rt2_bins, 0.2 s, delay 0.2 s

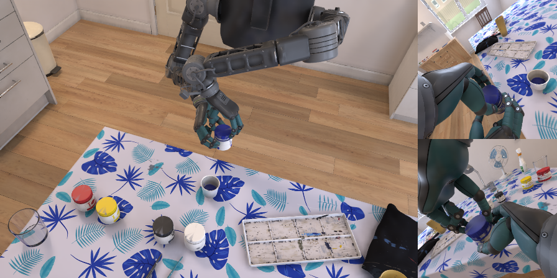R 498 -6 105, 28 86 -42, 95 -31 0, 52, tips 15 12 124, 25 78 125, 6 80 125, -10 43 56. L 501 1 147, 4 3 -100, -9 -100 -4, 49, tips 16 -12 124, 25 -76 125, 7 -77 125, -10 -43 56. Base. Camera 1212 184 919, -64 -21 -74, -34 94 2

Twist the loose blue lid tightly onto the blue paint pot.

0 128 128 128 128 128 128 156 128 128 128 128 128 128 128 128 128 128 128 128 129 128 125 128 128 128 162 128 128 128 128 128 128 128 128 128 128 128 128 128 128 128
